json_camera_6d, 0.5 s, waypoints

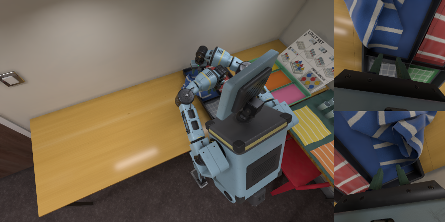R 233 -308 1372, -4 46 89, -99 9 -9, 36. L 328 -148 1262, -4 46 89, 91 -34 22, 36. Base. Camera 1943, 4 -46 -89
{"right": {"position": [0.233, -0.308, 1.372], "rotation": [0.125, 0.881, -0.456, -0.991, 0.094, -0.091], "gripper": 0.036}, "left": {"position": [0.328, -0.148, 1.262], "rotation": [-0.405, -0.817, 0.410, 0.913, -0.342, 0.221], "gripper": 0.036}, "base": [0.000, 0.000, 0.000]}

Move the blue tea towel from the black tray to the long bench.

{"right": {"position": [0.231, -0.285, 1.408], "rotation": [0.141, 0.878, -0.457, -0.989, 0.103, -0.106], "gripper": 0.036}, "left": {"position": [0.328, -0.148, 1.262], "rotation": [-0.405, -0.817, 0.410, 0.913, -0.342, 0.221], "gripper": 0.036}, "base": [0.000, 0.000, 0.000]}
